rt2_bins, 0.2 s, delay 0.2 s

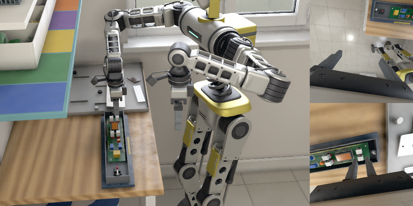R 408 -105 81, 2 0 -100, -25 -97 0, 23. L 358 380 319, 0 0 -100, -42 -91 0, 110. Base. Camera 894 1469 1075, -33 -80 -51, -92 39 -1

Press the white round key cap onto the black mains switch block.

0 131 114 130 128 116 151 202 128 128 128 128 128 128 0 128 128 128
